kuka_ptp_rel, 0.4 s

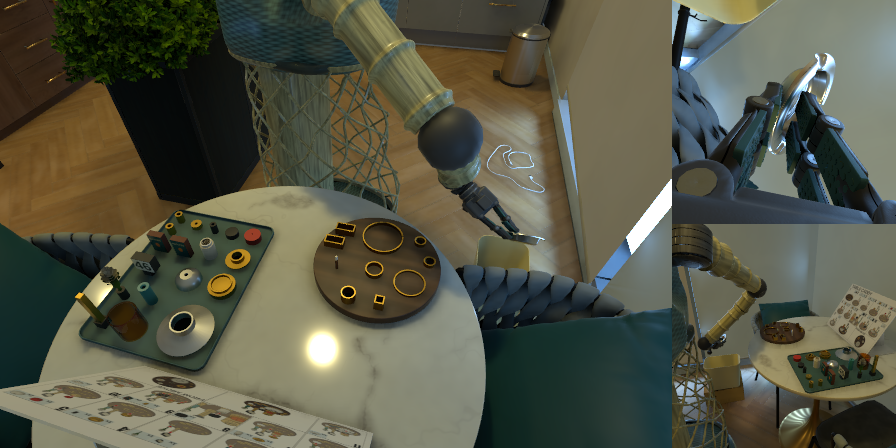R joints 63 20 47 95 -8 87 -9, 658 -80 569, 88 -16 -45, 40 77 50, 16. Torso joints 716. Camera 648 -1001 1431, -37 58 -72, 85 52 -3

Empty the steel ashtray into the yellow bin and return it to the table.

PTP_REL {A1 -0.99, A2 3.40, A3 4.71, A4 4.69, A5 -1.32, A6 1.28, A7 11.25}
GRIP(8.1)
